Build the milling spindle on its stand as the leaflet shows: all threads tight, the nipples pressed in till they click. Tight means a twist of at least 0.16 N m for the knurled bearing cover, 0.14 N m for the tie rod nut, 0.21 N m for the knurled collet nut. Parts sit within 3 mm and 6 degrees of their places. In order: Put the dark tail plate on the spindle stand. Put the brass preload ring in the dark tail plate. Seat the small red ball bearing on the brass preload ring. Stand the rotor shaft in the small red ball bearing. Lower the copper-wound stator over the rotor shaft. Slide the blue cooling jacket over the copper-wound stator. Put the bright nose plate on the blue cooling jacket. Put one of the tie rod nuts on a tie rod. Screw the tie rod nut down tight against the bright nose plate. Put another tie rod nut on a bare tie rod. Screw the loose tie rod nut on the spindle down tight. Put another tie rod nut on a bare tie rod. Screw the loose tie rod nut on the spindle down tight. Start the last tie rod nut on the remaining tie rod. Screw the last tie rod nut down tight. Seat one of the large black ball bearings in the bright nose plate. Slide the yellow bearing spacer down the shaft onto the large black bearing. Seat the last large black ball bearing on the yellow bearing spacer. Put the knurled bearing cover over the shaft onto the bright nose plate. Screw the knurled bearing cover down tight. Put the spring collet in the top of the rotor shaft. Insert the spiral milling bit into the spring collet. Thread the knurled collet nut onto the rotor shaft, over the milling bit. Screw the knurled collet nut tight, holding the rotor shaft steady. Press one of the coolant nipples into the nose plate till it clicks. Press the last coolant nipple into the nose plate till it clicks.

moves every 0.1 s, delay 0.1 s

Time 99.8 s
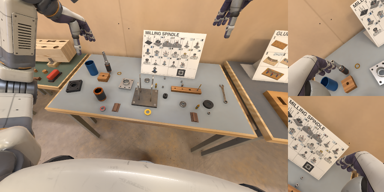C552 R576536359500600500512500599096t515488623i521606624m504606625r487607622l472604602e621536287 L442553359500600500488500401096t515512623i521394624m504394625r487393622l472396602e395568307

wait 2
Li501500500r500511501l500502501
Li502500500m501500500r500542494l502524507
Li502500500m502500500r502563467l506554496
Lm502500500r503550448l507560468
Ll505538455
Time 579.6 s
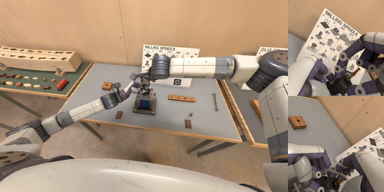C552 R506608352499600501468499595015t515534623i525563625m506564625r490543555l478542551e594547308 L506616353595529507507500400002t516467624i517445624m506455563r490457556l478458551e393603281

R500502502499523499500t507531486i496483494m499482492
R500502501499515499500
hold
Rt509524489i495482494 L493500505t503466484i505528484
Rt504513494i496486496m500494498r499500500 Ll501500500
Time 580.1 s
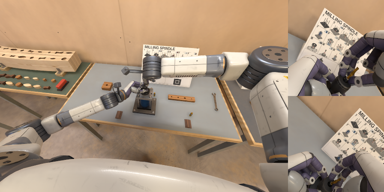C552 R507606353500600501499499600000t514549618i525560624m506553621r490543555l478542551e588545310 L506616353595531508508500400000t517465624i517446624m507455563r490457556l478458551e392602282

Rt501503500i497490497
Rt502501501i498493499m501498502r500500501
Rt503502499m501496500
Rt503505497i499496500m501495499
Rt503505497i498495499m500496499r499500499
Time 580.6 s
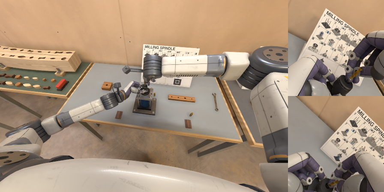C552 R507606354499600501501499600000t515562614i522546620m505546619r490543556l478542551e588545310 L505616354595531509509500400002t516468624i517447624m507455563r490457556l478458551e392603281

Ri498493497
Ri499495498 Lt504469486i505525486
R495504496t503498501i500500501m500502501r500500501l500500501 L494499503t501485495i502512495
R499499498t501479509i501513504m501514505r500499504l501498503 L496499501t500501500i500499500
R501496499t501467511i503523504m501524506r501498508l501497505 L497499500t500502500i500498500
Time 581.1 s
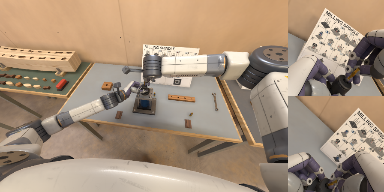C552 R507605353500600501500499600000t515564613i522545621m505543618r489543556l478542551e588545310 L506616353595530508509500400001t516467624i517447624m506455563r490457556l479458551e392603281

R503495501t499461512i502521504m501524507r500499505l500499504 Lt500504500i500497500
R503496500t499461512i502519504l500499503 L498499499t500510499i499488500m500500502r500501502l500501502
R502497500t500463512i502520505r500500502 Lt500510499i499484500m500501507r500502506l500502506
R500499500t500467508i501516502m501515503l500500502 L499500499t500507500i499487501m500501505r500501504l500501504
Ri499507500r500500502l501500502 Lt499501501i499495501m500501507r500503504l501502503
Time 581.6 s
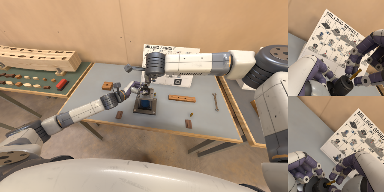C552 R509604353500600500498500600019t515532623i525566625m506566625r490541563l478539557e591544309 L506615353595529508509500400017t516477624i516434624m506456565r490458558l478459553e393603280

Rr500500502 L499500500m500500505r500502504l501501503
Rl501500502 L498500499t500498500m500500505l501501503
Rr500499501l500500501 L498500499l500500502
L498500499r500500502l500500502
L498500500
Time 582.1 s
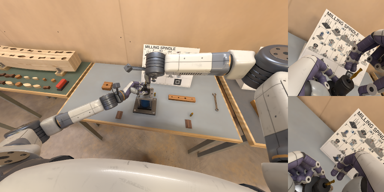C552 R509604353500600500498500600038t515520624i524573625m506573625r490541566l479539560e591544309 L505615353595529508509500400020t515478625i515428625m506457574r490460564l479461558e392603280

L499500500
R497502499
R493504497
R491505497
R492505499
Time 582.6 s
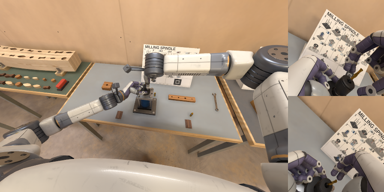C552 R508604352500600500498500600038t515520624i524573625m506573625r490540566l479539560e590545309 L505615353595529508508500400020t515477624i515428625m506457574r490460566l479461560e392602279

R495504500
hold
hold
hold
hold
R500501500500481500500e513498495
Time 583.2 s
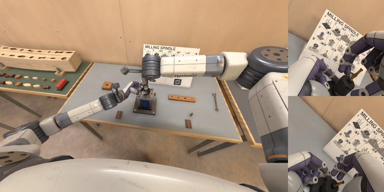C552 R506606352500600500498500600038t515520624i524573625m506573625r490540566l479539560e588546310 L505615353595529508508500400020t515477624i515428625m506457574r490460566l479461560e392602279

R500502500500462500500
R502502500500453500500 L500500500
R501502499500453500500e524500489
R500501500500457501500e515493492
R499501501500460501500
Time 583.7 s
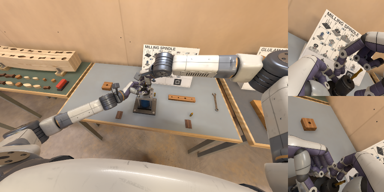C552 R506607352501600500443501582038t515520624i524573625m506573625r490540566l479539560e598546306 L505616353595529508508500400020t515477624i515428625m506457574r490460566l479461560e392602279

R500500501500462501500
R500501501500463501500
R500501501500463501500e494535503
R500502500500460501500
R500503500500455500500
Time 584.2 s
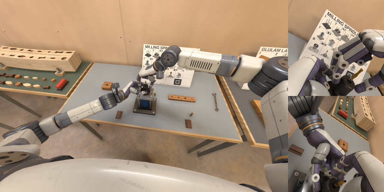C552 R506607352500600500404500527038t515520624i524573625m506573625r490540566l479539560e599553305 L505615353595529508508500400020t515477624i515428625m506457574r490460566l479461560e392602279

R500502500500452500500
R499502500500452500500
R499501500500465501500
R500500500500483500500
hold
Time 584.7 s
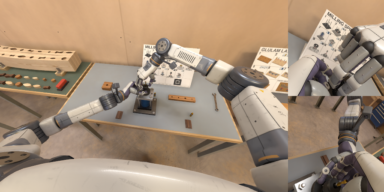C552 R506608352499600499412499452038t515520624i524573625m506573625r490540566l479539560e583562311 L505616352595529508509500400020t515477624i515428625m506457574r490460566l479461560e392602279

hold
R500500500
hold
Rt500504500i500496500m500495500 Lt500495500i500505500
hold
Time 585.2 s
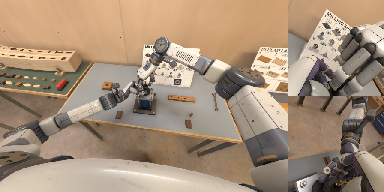C552 R506608352500600499414500449038t515520624i524573625m506573625r490540566l479539560e582562311 L505616353595529508508500400020t515477624i515428625m506457574r490460566l479461560e392602279

Rt500504500i500496500m500495500 Li500505500
Rt500503500i500496500m500495500 Lt499496500i500506500
Rt500503500i500496500m500495500 Lt499496500
Rt500503500i500496500m500495500 Lt500496500i501506500
Rt500499500i500496500m501500500 Lt500496500i501506500
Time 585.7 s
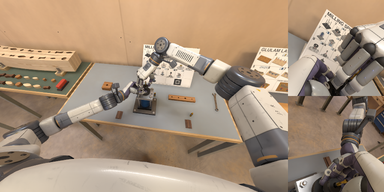C552 R506608352500600500414500449026t515525624i524567625m506566626r490540566l479539560e582562311 L505615353595529508508500400010t515471624i515436626m506456574r490460566l479461560e392602279

Ri500496500 Lt500501500i501506500
Rt500509498i500497499m500495498 Lt501491497i501509497r500499500l500500499
Rt501521495i499492497m499489496r500500497l501501498 Lt502477492i503521491m500500497r500499498l500500498
Rt502521495i498491497m499489496 Lt504465485i506531484r500500497l501500497
Rt502523493i498489496m499488495r500500497l501500497 Lt504465484i506531483m500500497r500500497
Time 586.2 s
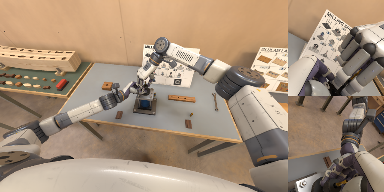C552 R506609352500600500414500449022t515527624i524564625m506564625r490540564l479539558e582562311 L505615353595529508508500400006t515469624i516441625m506456573r490460564l479461558e392602279

Rm500487495r500500497l500500497 Lt504465484i506532483m500500497r500500497l501499497
Li506532483m500500497r500500497
Rr500500497l500500498 Lm500500497r500500497l500500498
Rr500500497l500501498 Lm500500497r500500497l500500498
hold
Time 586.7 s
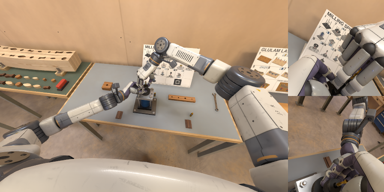C552 R506609352500600500414500449022t515527624i524564625m506564625r490540560l479539555e582562311 L505616352595529508508500400005t515468624i516441625m507456568r490460560l479461554e392602279

Rm499488495r500501497l500501498 Lm500500497r500499497l500499498
hold
Lm500500497l500499498
Rr500501499l500501499
Lm500499498r499499499l500499499
hold
Rr499502499
R500500500500503500500 Lt505466485r500498500
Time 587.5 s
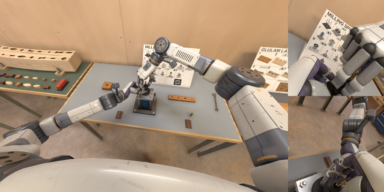C552 R506608352500600500414500449021t515527624i524564625m506564625r490542556l478542551e582562311 L505616352595529508508500400005t515468624i516441625m507455563r490458556l478459551e392602279

R500500500500512500500
R501500500500520500500 L499500500
R501500500500524500500t503525491m500487494e523496493
R501500500500524500500t504527490i498487496m500485493 L499500500
R500500500500524500500t505530488i498485495m499483492 L498500500
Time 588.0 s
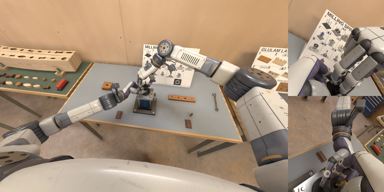C552 R506609352500600500403500474021t514528624i524564625m506564625r490543556l478542551e588562309 L504616352595529508508500400005t516468624i516441625m507455562r490457556l478458551e392602279

R500500500500522500500t505532487i497484495m499482492
R501500500500513500500 L498500500
Rt506531487
Rm499481491
hold
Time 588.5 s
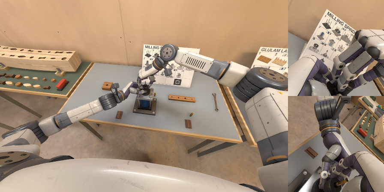C552 R506609352500600500400500498021t514528624i524564625m506565626r490543556l478542551e595560307 L504616352595529508508500400005t516468624i517441626m507455562r490457556l478458551e391602279

R501500500500503500500
R501500501500510500500
R501500501501517499500
R501500501501521499500e511486496
R501500500500522500500
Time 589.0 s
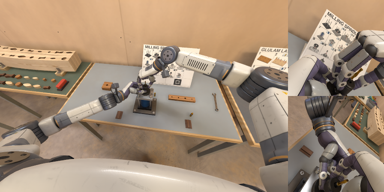C552 R506609352500600500401500514021t514529624i523565625m505565626r490543556l478542551e597559306 L504616352595529508508500400005t515467624i517440626m507455562r490457556l478458551e391602279

R501500500500522500500
R501500501500519500500
R501500501500512500500
Lt505468485i506534482
Rt510531487i498485494
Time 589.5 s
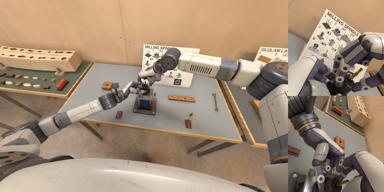C552 R505608352499600500409499542021t512528623i523563625m506565626r490543556l478542551e601554305 L504615352595529507508500400005t515467624i517440626m507455562r490457556l478458551e391602279

hold
hold
L499500502
L499500503
L499500504
L499500504
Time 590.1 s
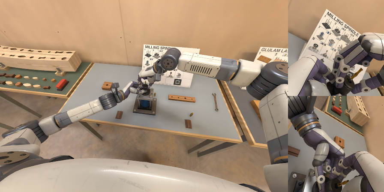C552 R506608352499600500409499542020t514528624i524563625m506565626r490543556l478542551e601554305 L504615353595529507508500400005t515467624i516440626m507455562r490457556l478458551e392602280

L499500504
hold
hold
R502500502500509499500
R502500502500518499500
R502500501500522499500
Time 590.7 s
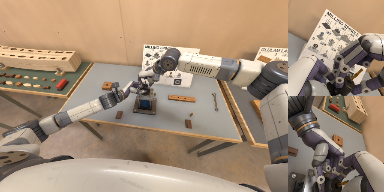C552 R506608352500600500413500549020t514528623i524563625m505565626r490543556l478542551e601553305 L505615353595529507508500400006t515468624i516441626m507455562r490457556l478458551e392602280

R502500501500521500500 L500500504
R502500501500514500500m500479490e500493500
hold
R501500501500502499500
hold
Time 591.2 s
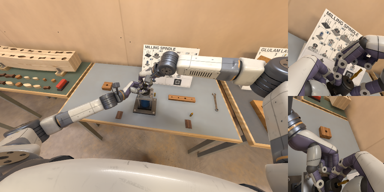C552 R506609352499600500426499568020t514529623i524563625m506566626r490543556l478542551e601550305 L505616353596529507508500400005t516469624i516442625m507455562r490457556l478458551e392602280

hold
R502500500
R503500499 L497500504
R504500498
R505500497 L497500504t505465484i506530483
Rt509529488i496484494m499478489 L497500504
hold
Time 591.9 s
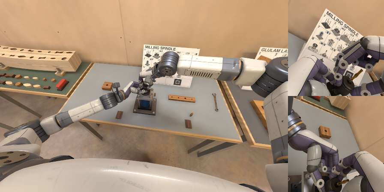C552 R506609351499600501427499568020t514530623i525564625m506567626r490543556l478542551e601550304 L505616353596529507507499400006t516470624i516443625m507455562r490457556l478458551e392602280

hold
R503500499499507499500
R504500499499514499500
R504500499499518499500
R504500500500517499500
